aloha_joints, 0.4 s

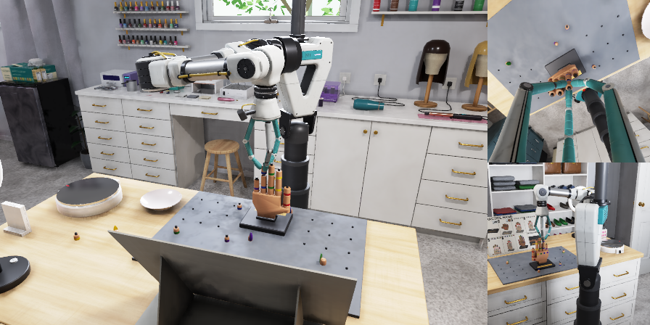R joints 71 82 -64 117 -88 98 49, 370 -356 198, -2 1 -100, -97 25 3, 10, tips 0 -10 199, 10 6 199, -10 6 199. Torso joints 445. Base. Camera 1187 -799 611, -83 39 -40, 42 91 -1
[1.244, 1.435, -1.111, 2.040, -1.532, 1.719, 0.851, 0.06, 0.000, -0.010, 0.199, 0.010, 0.006, 0.199, -0.010, 0.006, 0.199, 0.445, 0.000, 0.000, 0.000]

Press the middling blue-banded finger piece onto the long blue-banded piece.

[1.239, 1.437, -1.114, 2.041, -1.536, 1.711, 0.850, 0.00, 0.000, -0.001, 0.195, -0.002, -0.002, 0.194, 0.002, -0.001, 0.194, 0.445, 0.000, 0.000, 0.000]
